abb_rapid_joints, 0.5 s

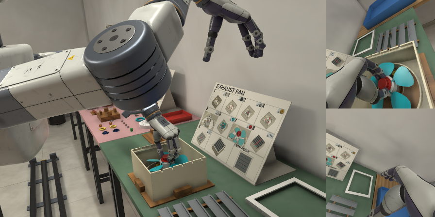R joints 100 29 -65 86 -114 99 -129, 623 -123 1260, 0 0 -100, 100 0 0, 96, tips 15 -12 123, 21 106 124, 4 106 125, -13 107 122, -28 104 102. L joints 93 50 -119 116 59 -31 32, 485 123 899, 0 0 -100, -63 77 0, 24, tips 15 -28 124, 24 -65 125, 7 -69 125, -10 -40 58, -21 -40 53. Torso joints 730. Base. Camera 353 -762 1346, 14 95 -29, 98 -17 -8
T_ROB_R: MoveAbsJ [100.2,28.7,-65.1,86.4,-114.3,98.8,-129.3], vmax, fine, tool0;
T_ROB_R: g_MoveTo 96.0;
T_ROB_R: Set_thumb [15.0,-12.0,123.1];
T_ROB_R: Set_index [21.1,105.6,124.2];
T_ROB_R: Set_middle [4.0,106.2,125.3];
T_ROB_R: Set_ring [-12.5,106.7,121.6];
T_ROB_R: Set_little [-28.1,104.4,102.2];
T_ROB_L: MoveAbsJ [92.9,49.7,-119.2,115.7,59.0,-30.7,31.6], vmax, fine, tool0;
T_ROB_L: g_MoveTo 24.0;
T_ROB_L: Set_thumb [15.2,-28.1,124.1];
T_ROB_L: Set_index [24.1,-65.4,125.3];
T_ROB_L: Set_middle [6.5,-68.8,125.4];
T_ROB_L: Set_ring [-9.5,-40.0,58.5];
T_ROB_L: Set_little [-21.1,-39.8,53.0];
Set_torso [730.0];
Set_base [0.0,0.0,0.0];

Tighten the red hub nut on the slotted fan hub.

T_ROB_R: MoveAbsJ [100.2,28.5,-65.0,86.1,-114.4,98.9,-129.5], vmax, fine, tool0;
T_ROB_R: Set_thumb [14.9,-11.9,123.1];
T_ROB_L: MoveAbsJ [91.0,48.0,-115.2,104.8,108.1,-33.4,-38.1], vmax, fine, tool0;
T_ROB_L: g_MoveTo 9.6;
T_ROB_L: Set_thumb [16.3,-42.3,120.4];
T_ROB_L: Set_index [22.9,-57.7,123.6];
T_ROB_L: Set_middle [6.4,-61.1,122.6];
T_ROB_L: Set_ring [-10.5,-41.7,56.2];
T_ROB_L: Set_little [-21.1,-40.8,51.2];
Set_torso [728.7];
Set_base [0.0,0.1,0.0];
